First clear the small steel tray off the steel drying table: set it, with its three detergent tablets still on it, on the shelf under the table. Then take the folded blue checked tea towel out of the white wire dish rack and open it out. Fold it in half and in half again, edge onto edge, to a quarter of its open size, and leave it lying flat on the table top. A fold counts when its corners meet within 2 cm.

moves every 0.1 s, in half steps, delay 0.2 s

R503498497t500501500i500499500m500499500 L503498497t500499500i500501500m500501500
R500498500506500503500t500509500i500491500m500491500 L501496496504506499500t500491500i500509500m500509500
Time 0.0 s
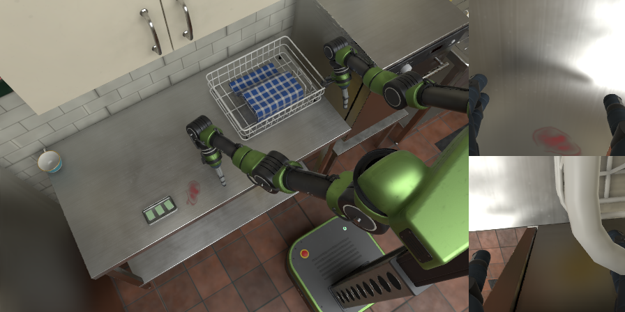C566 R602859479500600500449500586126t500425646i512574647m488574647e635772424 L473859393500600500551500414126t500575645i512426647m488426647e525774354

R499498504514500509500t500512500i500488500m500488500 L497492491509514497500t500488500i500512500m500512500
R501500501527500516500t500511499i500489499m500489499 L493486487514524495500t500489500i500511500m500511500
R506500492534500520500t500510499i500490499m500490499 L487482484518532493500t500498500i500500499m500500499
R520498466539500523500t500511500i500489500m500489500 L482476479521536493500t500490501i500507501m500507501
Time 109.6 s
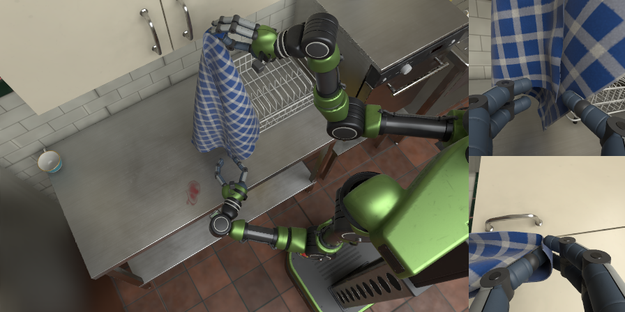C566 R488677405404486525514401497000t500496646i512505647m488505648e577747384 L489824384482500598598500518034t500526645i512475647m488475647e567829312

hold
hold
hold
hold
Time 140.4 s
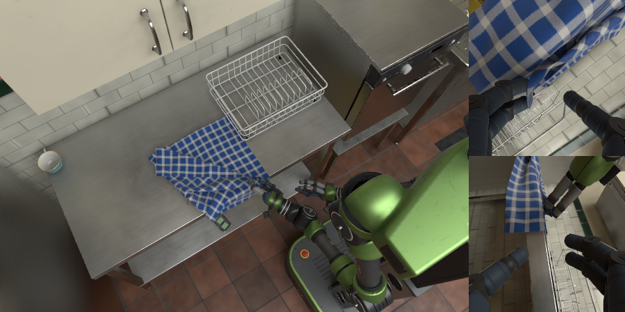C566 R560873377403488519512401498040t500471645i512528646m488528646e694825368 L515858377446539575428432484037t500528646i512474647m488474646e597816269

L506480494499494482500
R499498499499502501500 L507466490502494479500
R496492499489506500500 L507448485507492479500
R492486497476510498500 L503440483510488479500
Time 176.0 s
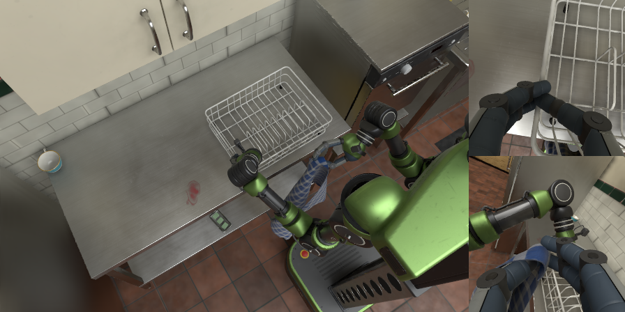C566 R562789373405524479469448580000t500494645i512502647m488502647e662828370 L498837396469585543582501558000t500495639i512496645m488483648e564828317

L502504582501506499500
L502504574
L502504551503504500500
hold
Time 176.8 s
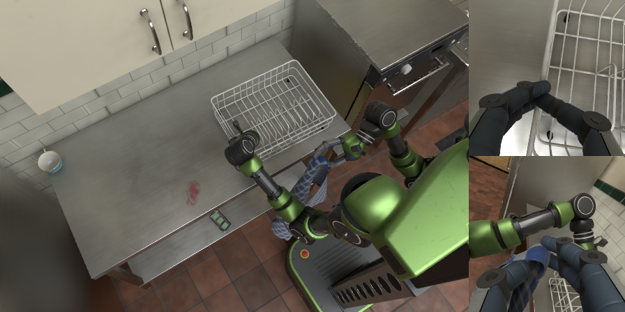C566 R562789373405524479469449580000t500494645i512502647m488502647e662829370 L497837413471585544584501554000t500495639i512496645m488483648e556826326

R504498501 L504504504
hold
hold
hold
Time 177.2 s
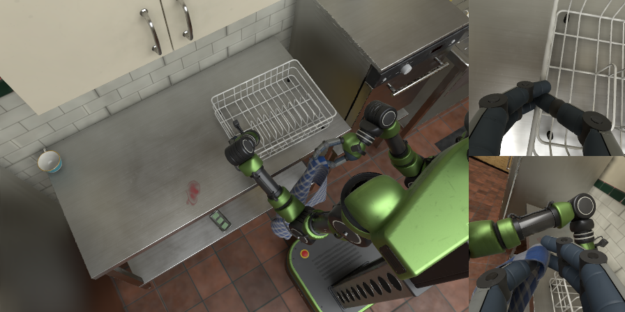C566 R562789373405524479469449580000t500494645i512502647m488502647e662829370 L497837413471585545584501554000t500495639i512496645m488483648e557826326

L503498500500500500500
hold
R503500500
hold
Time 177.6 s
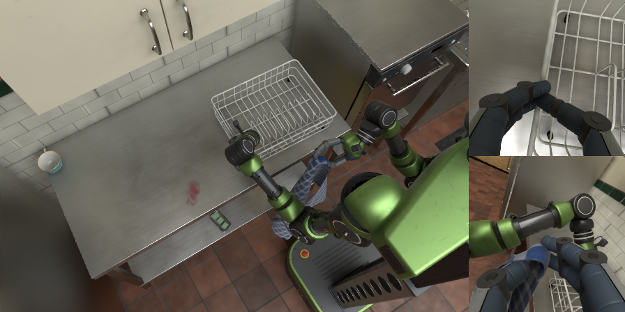C566 R562789373405524479469449580000t500494645i512502647m488502647e662829371 L497836413471585544584501554000t500496640i512496645m488483648e557826326

L504498499500500500500
hold
hold
Lt500492495
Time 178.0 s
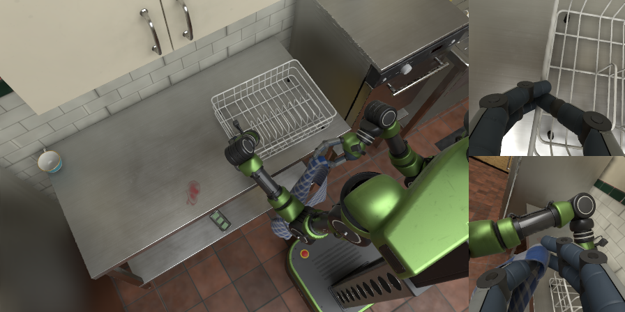C566 R562789373405524479469449580000t500494645i512502647m488502647e662829370 L497836413471585544584501554000t500496640i512496645m488484648e557826326

Li500511495
Lt500493495
L504498499500500500500
Li500510495
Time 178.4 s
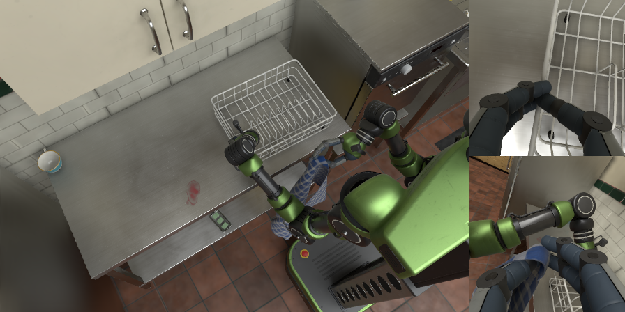C566 R562789374405524479469449580000t500494645i512502647m488502647e662829370 L497836413471585544584501554000t500496640i512496645m488484648e557826326

Lt500493495
Lt500498497i500503498m500511496
Lt500502499i500497501m500499500
Lt500504499i500495501m500498500
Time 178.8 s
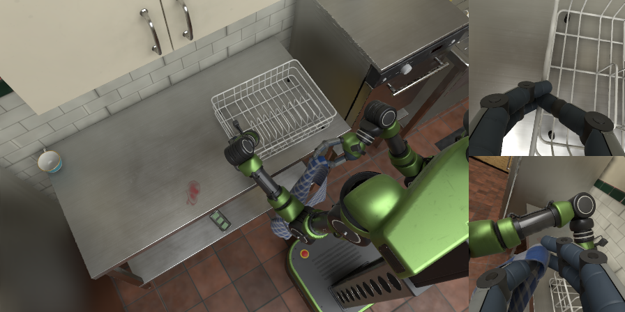C566 R562789374405524479469449580000t500494645i512502647m488502647e662829370 L497836413471585544584501554000t500497639i512497645m488485648e557826326

Lt500505500i500494501m500496500
Lt500506500i500493501m500496499
Lt500512503i500488502m500494499
Lt500514504i500488502m500497499
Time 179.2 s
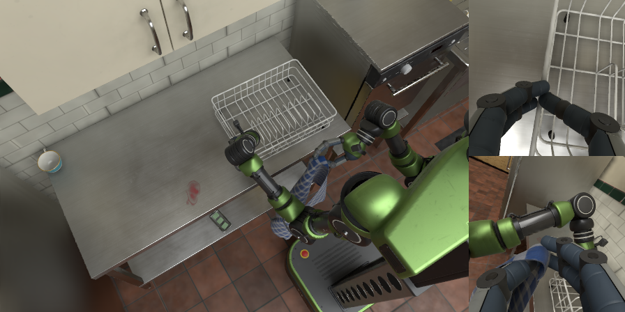C566 R562789374405524479469449580000t500494645i512502647m488502647e662829370 L498836413471585544584501554000t500501638i512494645m488482648e557826326

Lt500512505i500489502m500501500
Lt500508504i500495501m500504500
Li500499501
Li500501500
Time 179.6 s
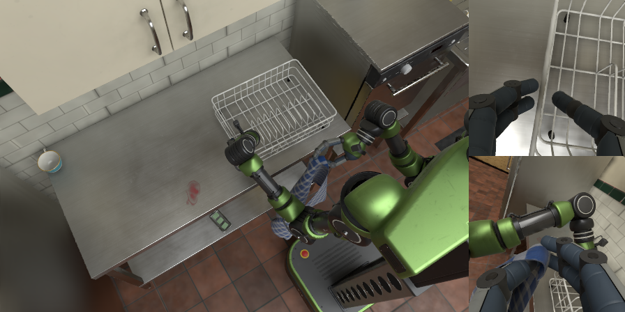C566 R562789374405524479469449580000t500494645i512502647m488502647e662829370 L497836413471585544584501554018t500516643i512481647m488479647e557826326

Lt500501501
L503484500
L504460501501500499500i500501500
L517446500500500494500i500502500
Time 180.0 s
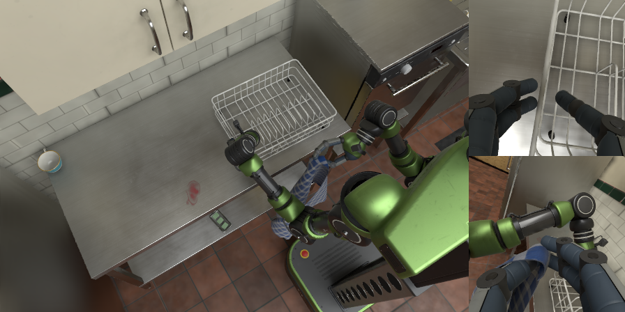C566 R562789374405524479469449580000t500494645i512502647m488502647e662829370 L497836413471585544584501554020t500519645i512481647m488482647e557826326

L540450495499502487500t500499500
L569466488496504476500i500501499
L601478483496508465500
L622488479495510458500
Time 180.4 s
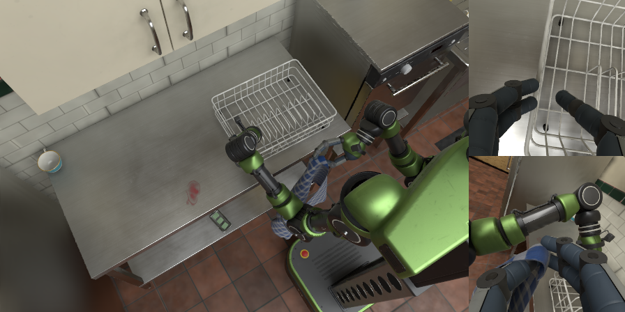C566 R562789374405524479469449580000t500494645i512502647m488502647e662829370 L501829413475586544584497554019t500518645i512483647m488482647e555825328

L633492479494510453500
L636494479494512453500
L636492479494512453500
L628494479494512453500
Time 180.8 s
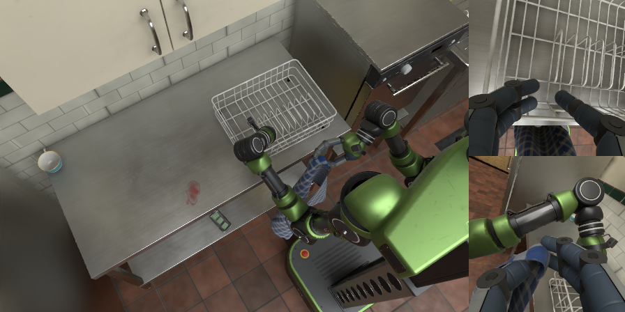C566 R562789374405524479469449580000t500494645i512502647m488502647e662829370 L521827410498591542584479550018t500518645i512483646m488482647e558826326

L613496482494510453500
L592512486496508462500
L575536491
L555554496499502490500
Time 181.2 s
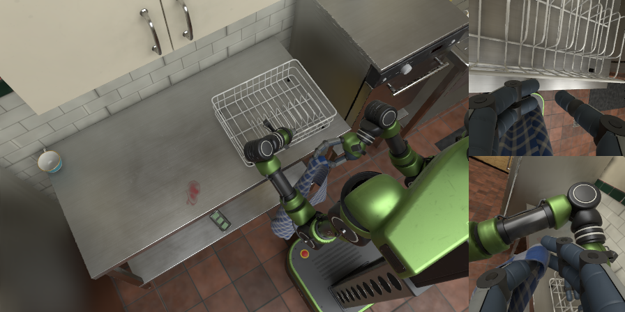C566 R562789374405524479469449580000t500494645i512502647m488502647e662829370 L543826407525589538579459546018t500518645i512483646m488482647e564828322

L535558505
L517546514
L503528525
L494512537
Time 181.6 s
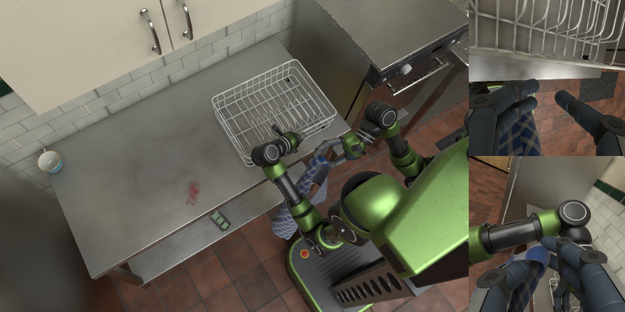C566 R562789374405524479469449580000t500494645i512502647m488502647e662829370 L552834406532587537576453545018t500518645i512483646m488482647e569829316

L490502547
L488498556
L486498563
L483498575
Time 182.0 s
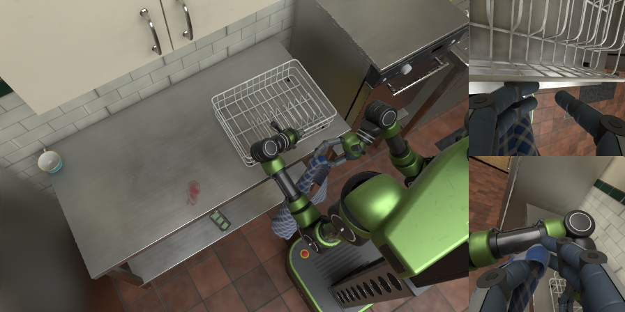C566 R562789374405524479469449580000t500494645i512502647m488502647e662829370 L551837412532588536576453545018t500518645i512483646m488482647e568828319

L481498580
L482498582i500502500
L481498580
L482498576i500503500
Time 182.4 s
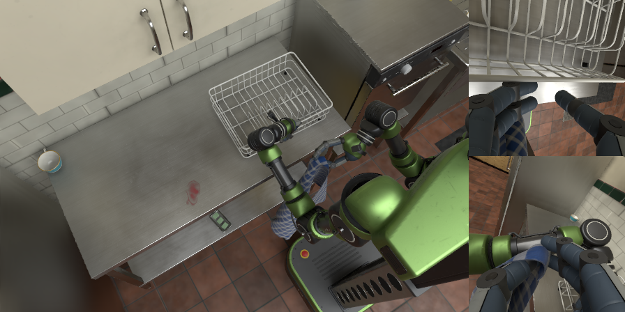C566 R562789373405524479469449580000t500494645i512502647m488502647e662829370 L548837424532588536576454546019t500518645i512481646m488482647e563827327

L484498572i500504500
L487498558
L492496538
Li500505499
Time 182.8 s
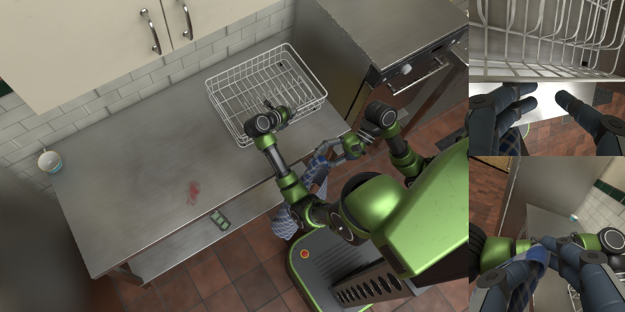C566 R562789374405524479469449580000t500494645i512502647m488502647e662829370 L545837436532588536576454546019t500518645i512481647m488482647e557824337

hold
hold
hold
Li500504499
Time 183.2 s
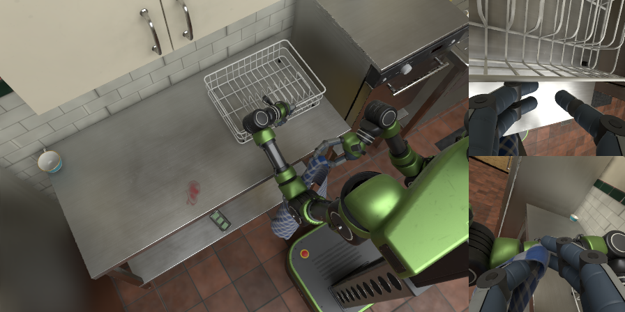C566 R562789374405524479469449580000t500494645i512502647m488502647e662829370 L545837439532588536576453546019t500518645i512482647m488482647e556822340

hold
Li500503499
hold
hold
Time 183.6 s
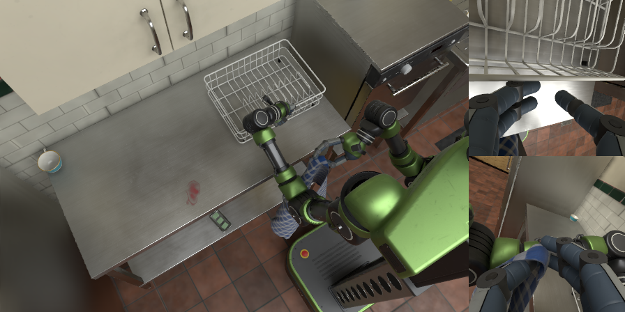C566 R562789374405524479469449580000t500494645i512502647m488502647e662829370 L545837440532587537576453545018t500518645i512484647m488482647e556822340

Li500501499
Li500500499
hold
Li500499500
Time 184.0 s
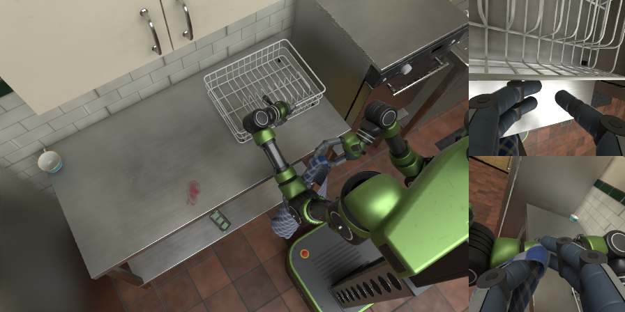C566 R562789374405524479469449580000t500494645i512502647m488502647e662829370 L545837440532587537576453545017t500518645i512486646m488482647e556822340

L499494482501502501500t500509500i500489500m500492499
L496484453503502506500t500517500i500478500m500484499
L488478428504504513500i500481501m500485500
L477474416505502517500i500490500
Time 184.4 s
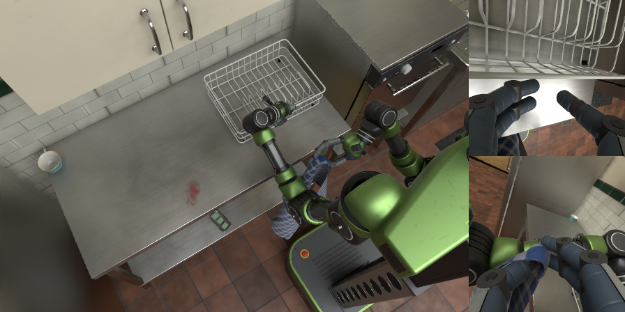C566 R562789374405524479469449580000t500494645i512502647m488502647e662829370 L544836438531587537577454545026t500522645i512480646m488479647e556822340

L457476413505500520500i500497500
L437480413505496523500
L422484411505492526500
L411486408505490531500
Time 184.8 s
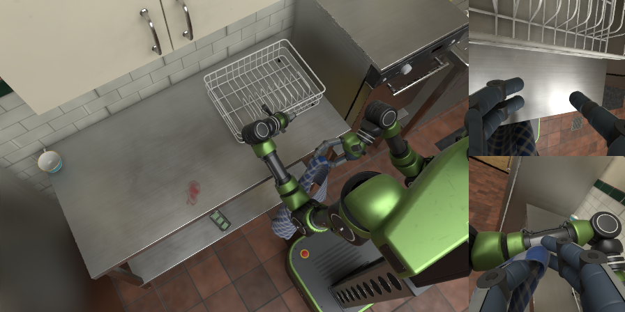C566 R562789373405524479469449580000t500494645i512502647m488502647e662829370 L539832425523589540581460543051t500535645i512466646m488467647e558825332

L406484404505488531500
L405484400505488534500
R490488493503500500500 L405482400505488534500
R473468484507500502500 L405484400505488534500
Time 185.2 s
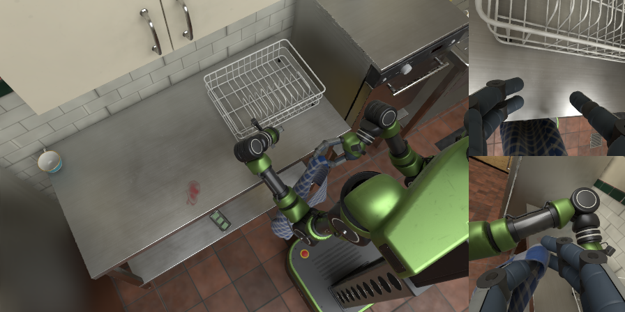C566 R562789374405524479469449580000t500494645i512502647m488502647e662829370 L524830410505590544584472546052t500535645i512466646m488466647e560827325

R449446474513500504500 L405484400507488533500
R434430467514498506500 L407488396508486531500
R423422461514498509500 L408488394510486530500
R421418459513498510500 L411488391510484527500
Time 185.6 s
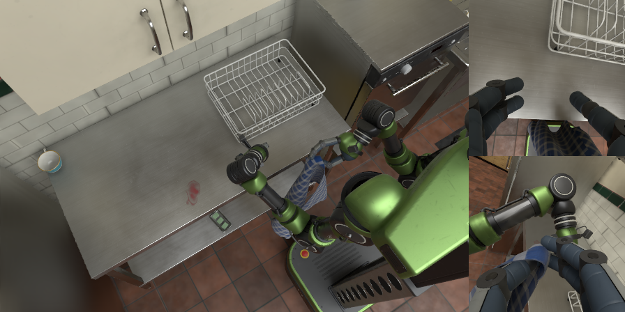C566 R557784371405524480470445577000t500494645i512502647m488503647e656828373 L507827393485587548585486551052t500535645i512466646m488466647e561828319

R420416458511500511500 L415490390511484526500
R423416458510500510500 L418492387510482524500
R423416458510502510500 L422492386511482523500
R421416459510502510500 L422494386512482521500
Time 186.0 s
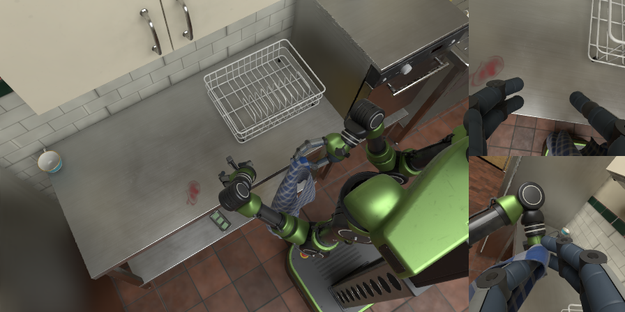C566 R542771365404520481472437573000t500494645i512502647m488503647e637823376 L491826375468580551581496558052t500535645i512466646m488466647e564828314

R420420461508502509500 L424494384515482521500
R421424462510502507500 L425494383515482521500
R425430464510502504500 L432494379515480521500
R431436467510502504500 L444494373514480520500
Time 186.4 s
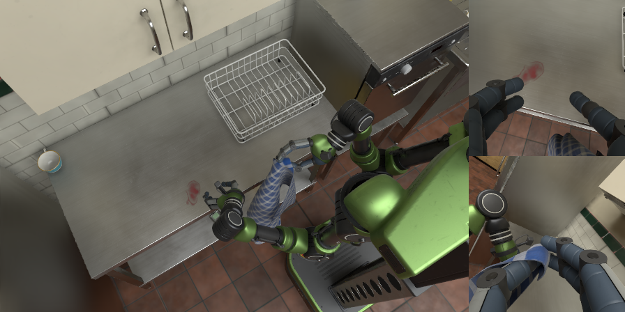C566 R528757358403517483476432570000t500494645i512502647m488503647e618814375 L477825355453571553575500566052t500535645i512466646m488466647e564828311

R433440468510502504500 L459496369514478520500
R434444469510502504500 L475498365514478520500
R433444468511502503500 L489500366514476520500
R431446469513500502500 L500500363512476519500
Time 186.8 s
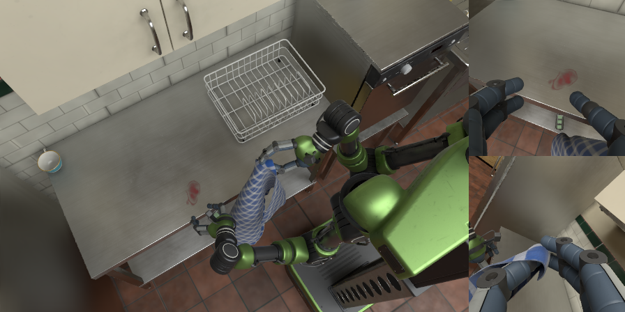C566 R515746352402516485478428566000t500494645i512502647m488503647e605804371 L466824334439560553567502574052t500535645i512466646m488466647e564828309

R431446469513500502500 L504500378512478519500
R431448469511500503500 L501502404512484519500
R431448469510500504500 L499504439511492514500
R430446471508500506500 L500502469506496509500
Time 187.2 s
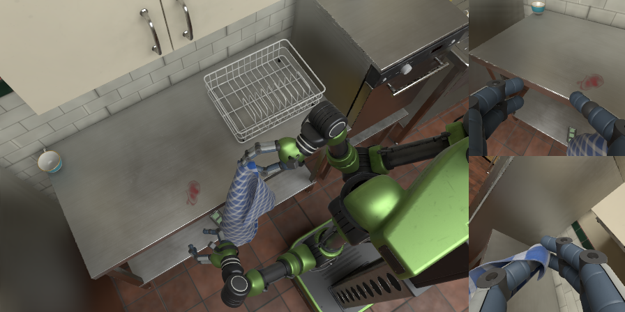C566 R503737347402516486479423560000t500494645i512502647m488503647e595793367 L465824312427548549557503582052t500535645i512466646m488466647e567829307

R430446471508500506500
R431446469508500506500 L503498497
R437450472510500504500
R444456474510498502500
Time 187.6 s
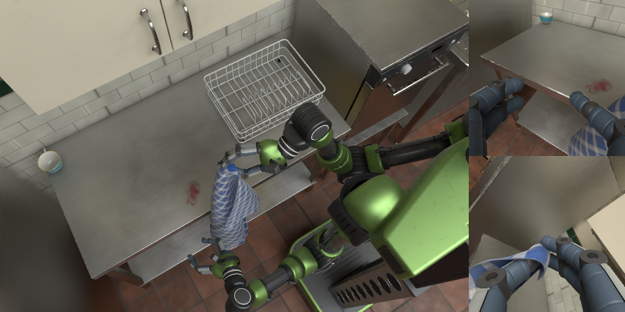C566 R490729342402514487481420556000t500494645i512502647m488503647e587782363 L465824306423542548554502584052t500535645i512466646m488466647e568829307

R461466480508498500500
R480480488506500500500
hold
hold
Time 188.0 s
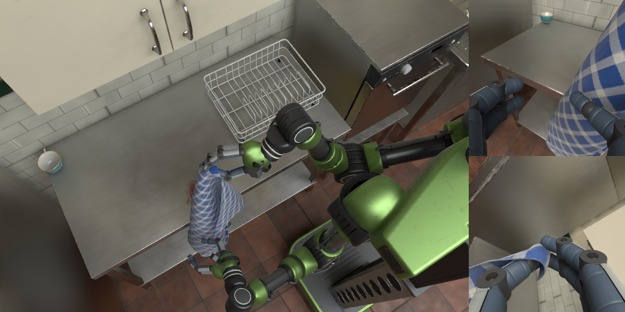C566 R480722338402514487481417552000t500494645i512502647m488503647e582771360 L465824306423542548554502584052t500535645i512466646m488466647e568829307

hold
R504498499
hold
hold
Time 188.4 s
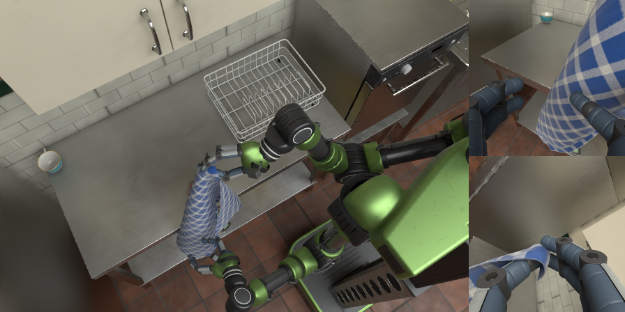C566 R480722338402514487481416551000t500494645i512502647m488503647e581769359 L465824306423542548554503584052t500535645i512466646m488466647e568829307

hold
hold
hold
hold
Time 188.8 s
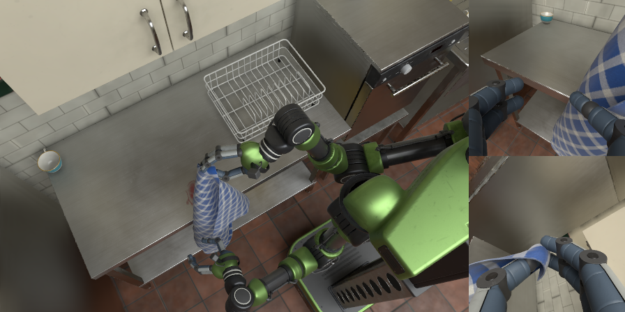C566 R480722338402514487481416551000t500494645i512502647m488503647e581769359 L465824306423542548554502584052t500535645i512466646m488466647e568829307

hold
hold
hold
hold
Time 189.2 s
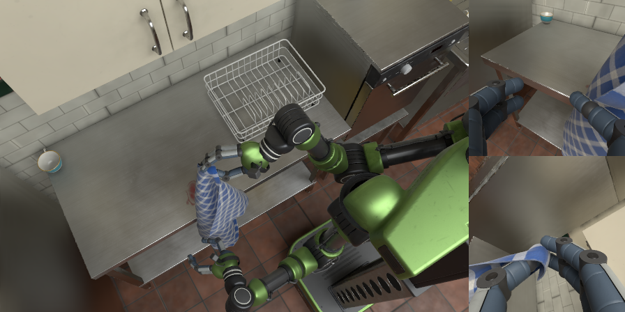C566 R480722338402514487481416551000t500494645i512502647m488503647e581769359 L465824306423542548554502584052t500535645i512466646m488466647e568829307

hold
hold
hold
hold
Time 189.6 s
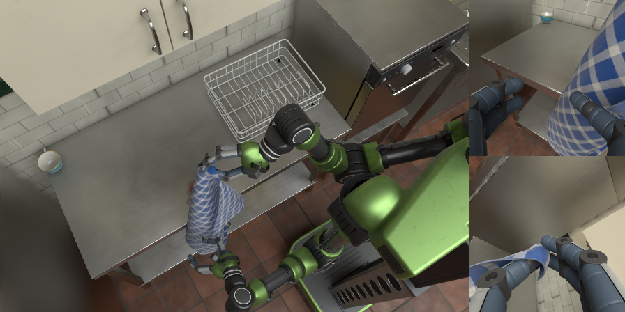C566 R480722338402514487481416551000t500494645i512502647m488503647e581769359 L465824306423542548554502584052t500535645i512466646m488466647e568829307

hold
hold
hold
hold
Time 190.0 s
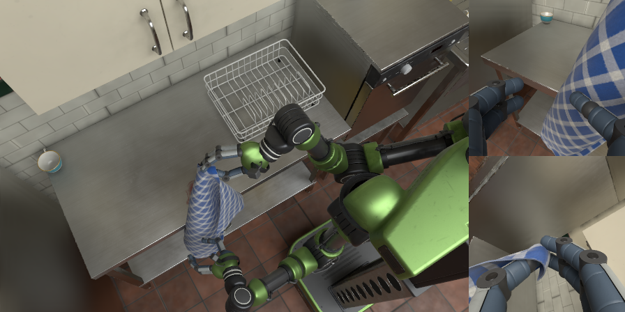C566 R480722338402514487481416551000t500494645i512502647m488503647e581769359 L465824306423542548554502584052t500535645i512466646m488466647e568829307

hold
hold
hold
hold
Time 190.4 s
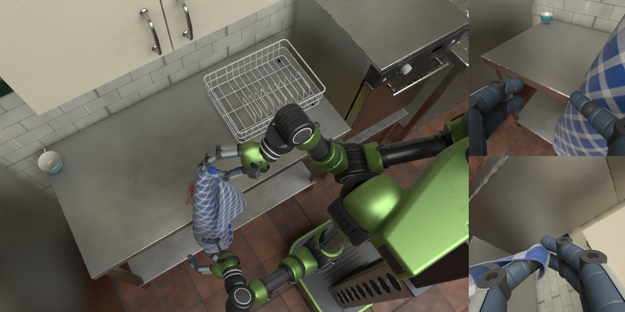C566 R480722338402514487481416551000t500494645i512502647m488503647e581769359 L465824306423542548554502584052t500535645i512466646m488466647e568829307

hold
hold
hold
hold
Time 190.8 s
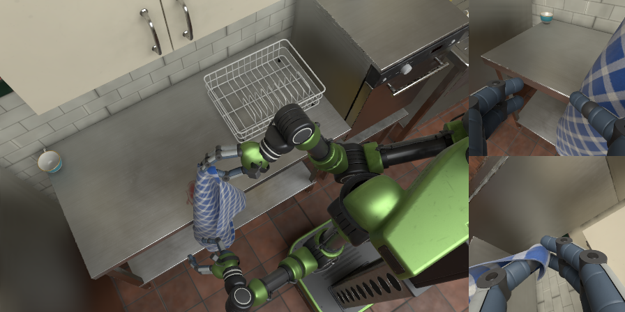C566 R480722338402514487481416551000t500494645i512502647m488503647e581769359 L465824306423542548554502584052t500535645i512466646m488466647e568829307

hold
hold
hold
hold
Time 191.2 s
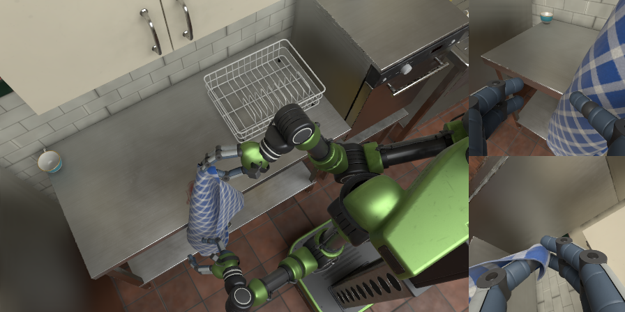C566 R480722338402514487481416551000t500494645i512502647m488503647e581769359 L465824306423542548554502584052t500535645i512466646m488466647e568829307

hold
hold
hold
hold
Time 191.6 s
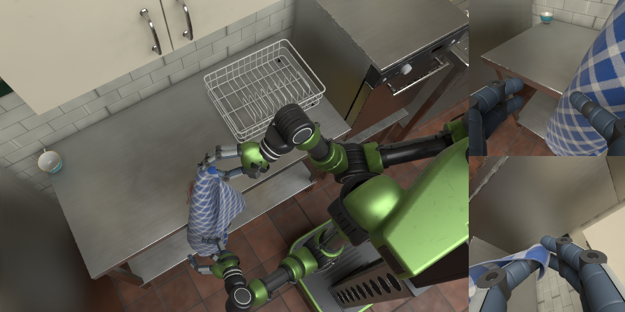C566 R480722338402514487481416551000t500494645i512502647m488503647e581769359 L465824306423542548554502584052t500535645i512466646m488466647e568829307

hold
hold
hold
hold
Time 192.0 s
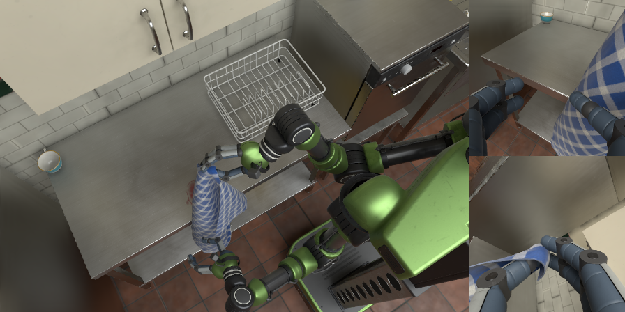C566 R480722338402514487481416551000t500494645i512502647m488503647e581769359 L465824306423542548554502584052t500535645i512466646m488466647e568829307

hold
hold
hold
hold
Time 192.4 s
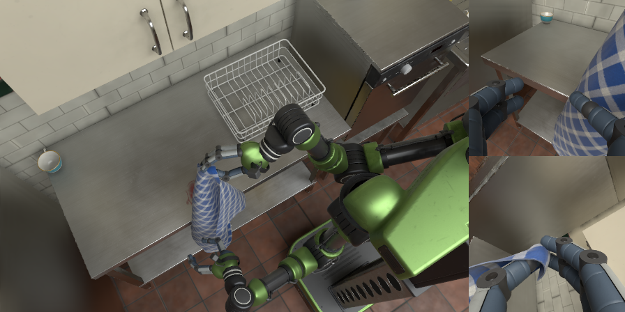C566 R480722338402514487481416551000t500494645i512502647m488503647e581769359 L465824306423542548554502584052t500535645i512466646m488466647e568829307

hold
hold
hold
hold
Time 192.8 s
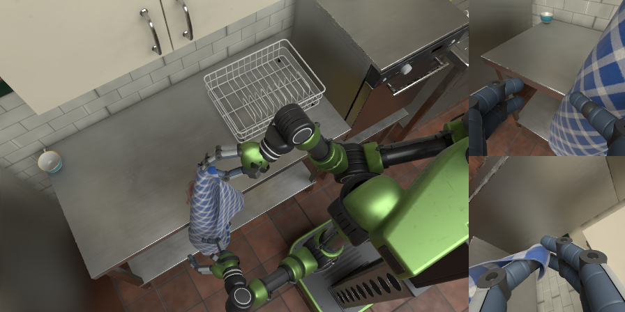C566 R480722338402514487481416551000t500494645i512502647m488503647e581769359 L465824306423542548554502584052t500535645i512466646m488466647e568829307

hold
hold
hold
hold
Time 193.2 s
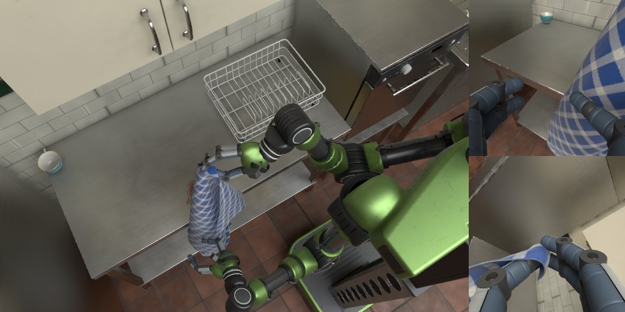C566 R480722338402514487481416551000t500494645i512502647m488503647e581769359 L465824306423542548554502584052t500535645i512466646m488466647e568829307

hold
hold
hold
hold
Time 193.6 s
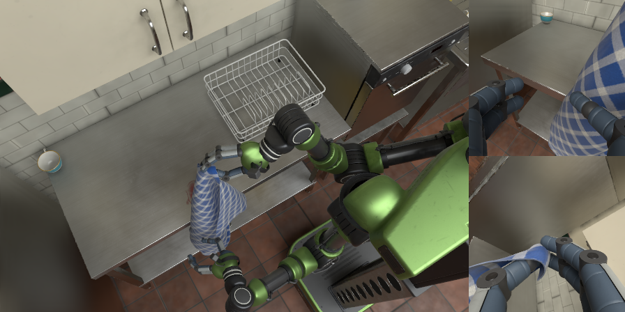C566 R480722338402514487481416551000t500494645i512502647m488503647e581769359 L465824306423542548554502584052t500535645i512466646m488466647e568829307

hold
hold
hold
hold
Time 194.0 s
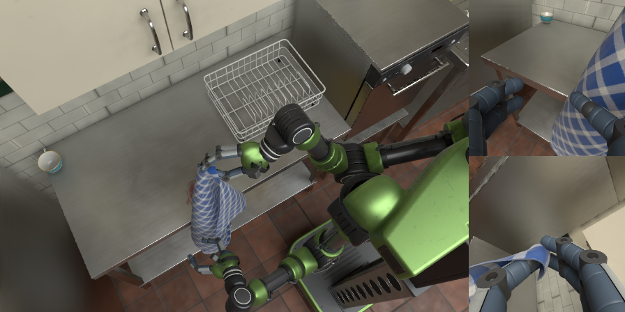C566 R480722338402514487481416551000t500494645i512502647m488503647e581769359 L465824306423542548554502584052t500535645i512466646m488466647e568829307

hold
hold
hold
hold
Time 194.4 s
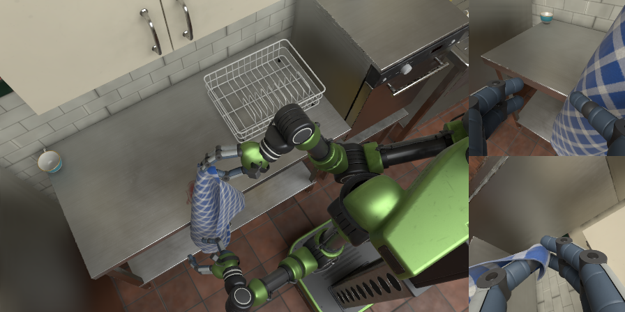C566 R480722338402514487481416551000t500494645i512502647m488503647e581769359 L465824306423542548554502584052t500535645i512466646m488466647e568829307

hold
hold
hold
hold
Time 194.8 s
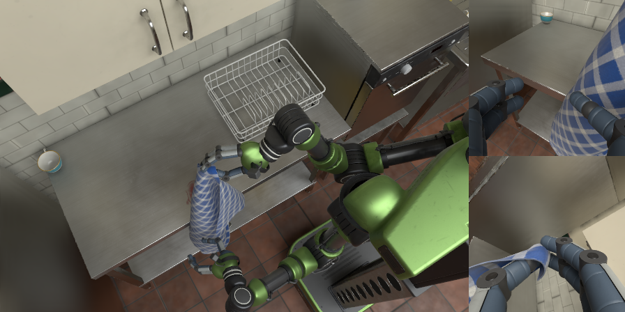C566 R480722338402514487481416551000t500494645i512502647m488503647e581769359 L465824306423542548554502584052t500535645i512466646m488466647e568829307

hold
hold
hold
hold
